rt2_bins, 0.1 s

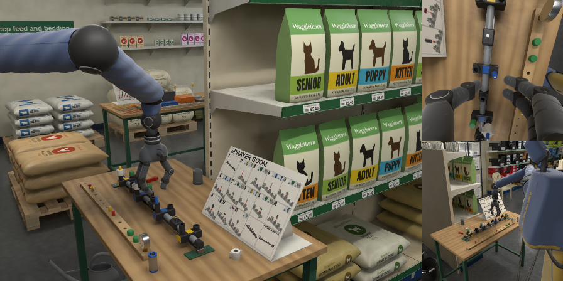R 347 -775 1002, 0 0 -100, -75 66 0, 43, tips 0 -33 176, 15 32 178, -15 32 178. Base. Camera -947 -1317 1584, 93 23 -28, 24 -97 -1

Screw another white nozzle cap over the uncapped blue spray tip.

0 142 131 128 128 127 133 183 128 128 128 128 128 128 128 128 128 128 128 128
